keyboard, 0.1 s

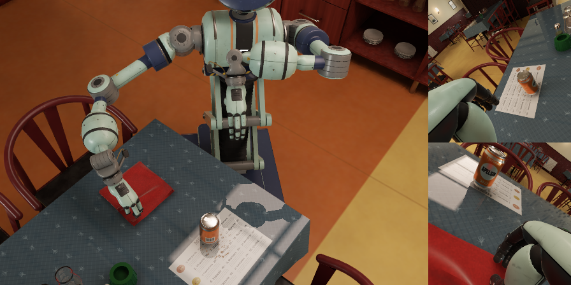R -275 1350 803, -1 100 4, 65 4 -76, 20, tips 16 37 120, 23 71 124, 6 72 123, -10 40 63. L 68 1098 977, 0 100 0, -10 0 99, 96, tips 15 12 123, 21 -106 124, 4 -106 125, -13 -107 122. Camera 1384, 1 78 63, 100 -1 0

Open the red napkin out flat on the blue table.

R> z36
